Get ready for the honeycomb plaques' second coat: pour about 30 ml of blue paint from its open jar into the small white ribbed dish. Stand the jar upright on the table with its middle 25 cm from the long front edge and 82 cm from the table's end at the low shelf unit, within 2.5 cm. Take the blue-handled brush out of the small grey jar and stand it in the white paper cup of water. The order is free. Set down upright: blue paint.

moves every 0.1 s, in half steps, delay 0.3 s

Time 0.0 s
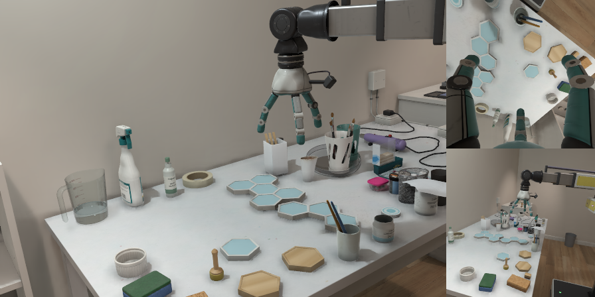C517 R536573515500600500417500445142t500418647i571541647m429541647e556511501

hold
R506500500500506500500t500504500i497498500m503498500
R515500502500514500500t500507500i494497500m506497500
R537500504500530500500t500510500i491495500m509495500
R556500506500548500500t500510500i491495500m509495500
R577500506500568500500t500509500i491495500m509495500
R590500506500580500500t500507500i491495500m509495500
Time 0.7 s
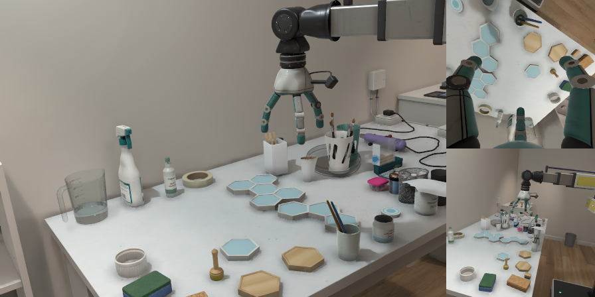C517 R538573515500600500413500450137t500423647i566538647m434538647e557511501

R597500509500586500500t500505500i491495500m509495500
R597500510500588500500t500505500i491495500m509495500
R597500509500588500500t500506500i497498500m503498500
R597500509500588500500t500507500i497498500m503498500
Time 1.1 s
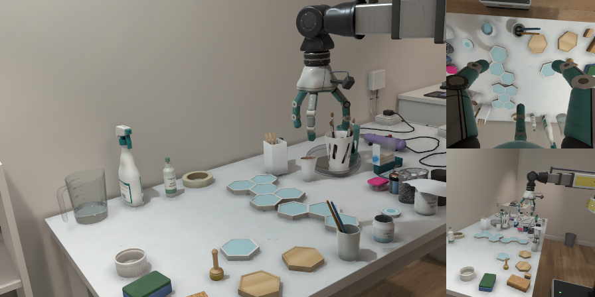C517 R553573516500600500400500496113t500435647i555532647m445532647e570511501

R595500509500588500500i500500499m499500500
R593500510499588498500t500505500i487493499m513493499
R586500508499584498500t500498500i499500500m501500500
R579500505499574498500t500500499i499499500m501499500
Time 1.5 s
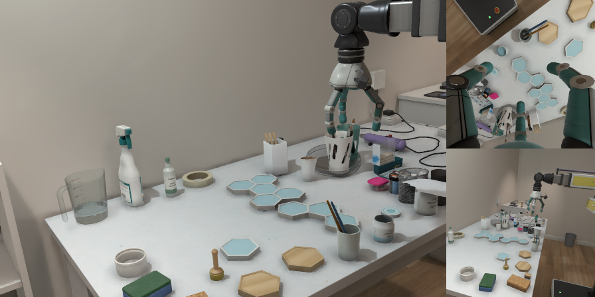C517 R573573518499600500416499554099t500442647i550529647m450529647e588511500

R560500505500558500500t500501500i501500500m500499500
R541500504500538500500t500504500i501501500m499500500
R520500502502522499500
hold
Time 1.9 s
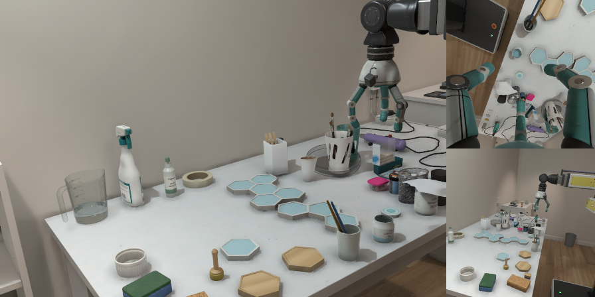C517 R589573519500600499457500590093t500443647i546527647m454527647e603511500

Ri501500500
R500500500
hold
hold
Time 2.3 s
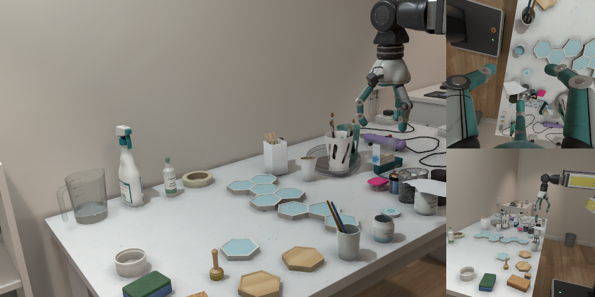C517 R593573519500600500470500595091t500446647i546527647m454526647e608511499

R500506500e499506502
R500516500e499516502
R500530500e499530502
R500540500e499540502
R500550500e499546502
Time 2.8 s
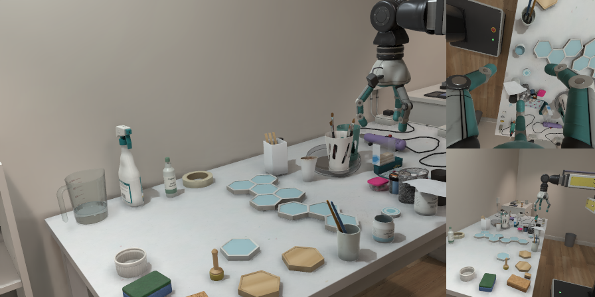C517 R593573519500600500470500595091t500446647i546527647m454526647e608511499

R500558500e499548502
R500562500e499548502
R500562500e499548502
R500562500e499548502
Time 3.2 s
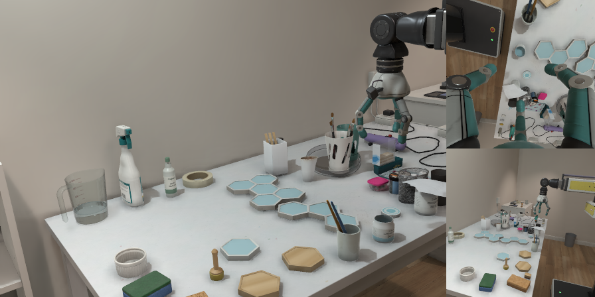C517 R593581519500600500470500595091t500446647i546527647m454526647e608519499

R500560500e499548502
R500562500e499548502
R500562500e499548502
R500562500e499548502
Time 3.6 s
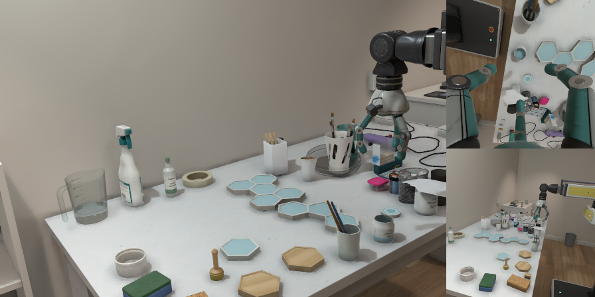C517 R593592519500600500470500595091t500446647i546527647m454526647e608529500

R500560500e499548502
R500562500e499548502
R500562500e499548502
R500562500e499548502
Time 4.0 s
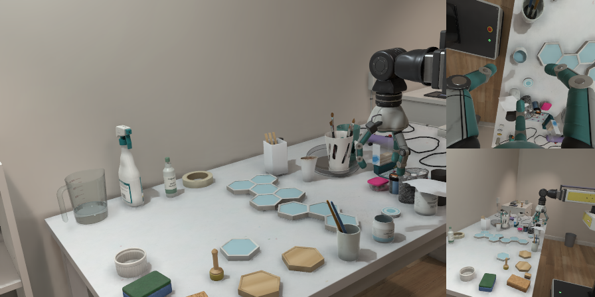C517 R593602519500600500470500595091t500446647i546527647m454526647e608539500

R500560500e499548502
R500560500e499548502
R500560500e499548502
R500556500e499548502
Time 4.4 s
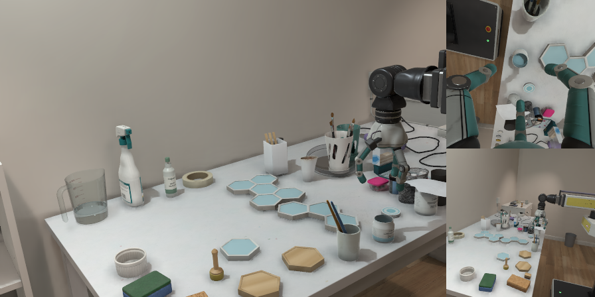C517 R593612519500600500470500595091t500446647i546527647m454526647e608549500

R500548500e499548502
R500534500e499534502
R500516500e499516502
hold
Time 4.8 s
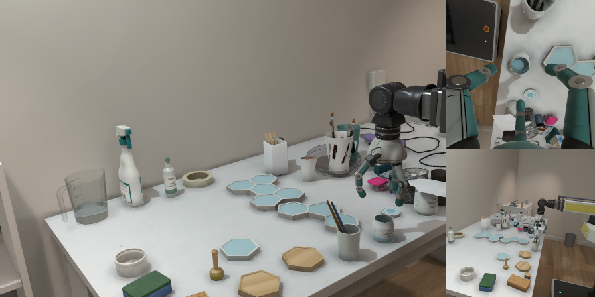C517 R593622519500600500470500595091t500446647i546527647m454526647e608559499

hold
R500502500
R500512500e499512502
R500528500e499528502
R500546500e499540502
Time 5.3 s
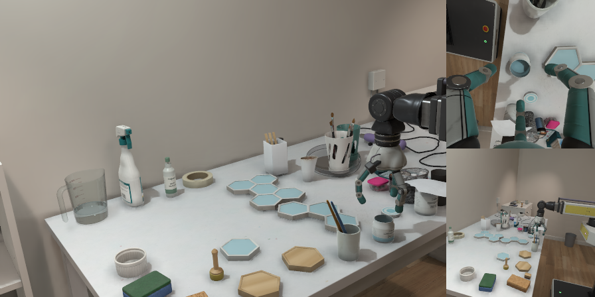C517 R593625519500600500470500595091t500446647i546527647m454526647e608563499

R500558500e499548502
R500562500e499550502
R500560500e499548502
R500558500e499548502
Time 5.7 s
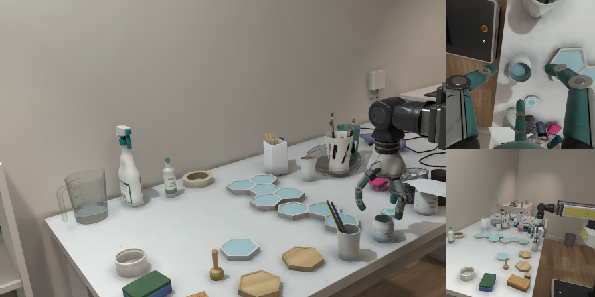C517 R593631519500600500470500595091t500446647i546527647m454526647e608568499

R500548500e499548502
R500530500e499530502
hold
hold
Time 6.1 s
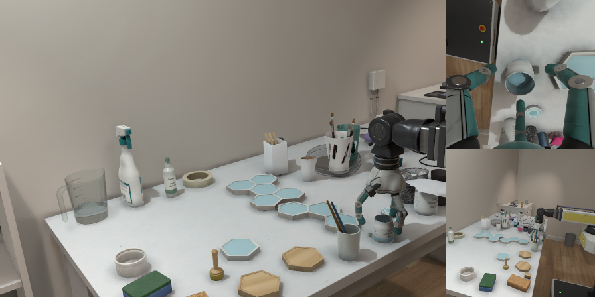C517 R593641519500600500470500595091t500446647i546527647m454526647e608578499

hold
hold
R496500495i499500500m501500500
R491500490t500504500i496498500m504498500
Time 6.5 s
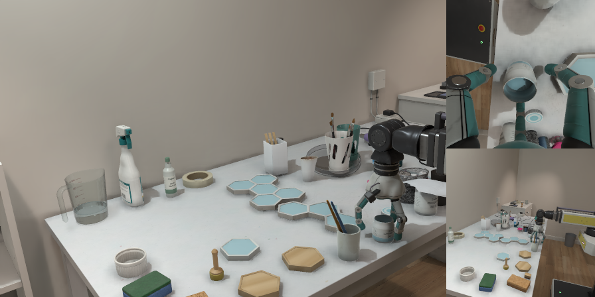C517 R593643519500600500470500595091t500446647i546527647m454526647e608582499

Rt500507500i493496500m507497500
R497500497t500510500i491495500m509495500
Rt500511500i490494500m510494500
Rt500512500i490494500m510494500
Rt500512500i490494500m510494500
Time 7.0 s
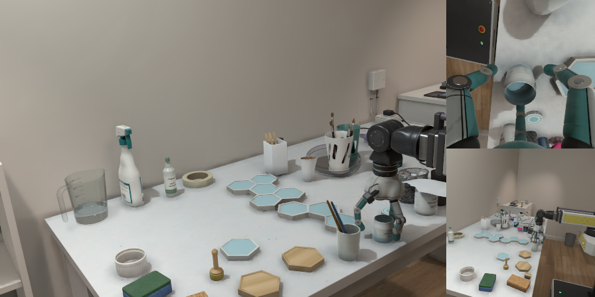C517 R592643518500600500470500595084t500449647i544525647m457525647e607582498

Rt500502499i498499499m503498499
Rt500506498i493496498m508496498
R500500500500502500500t500503500i498499500m502499500
Ri497498500m504498500
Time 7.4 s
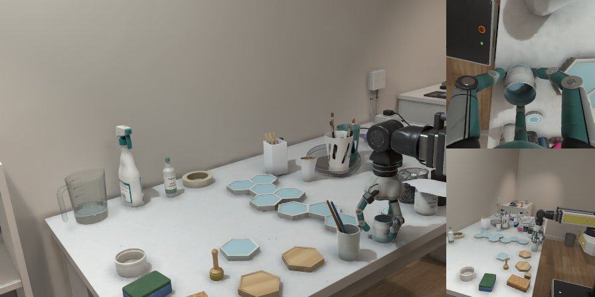C517 R592643518500600500470500595058t500463647i532519647m468519647e607582498

Rt500499500i500500501m501499500
Rt500503499i495497499m506496498
Rt500507497i490495497m510494496
Rt500509497i489494496m511493496
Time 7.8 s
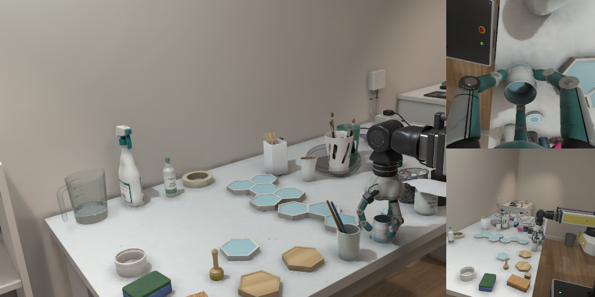C517 R592643518500600500470500596051t500466647i529517646m472517647e607582498

hold
hold
R500494500t500507498
R500482500e499482502
R500464500e499466502
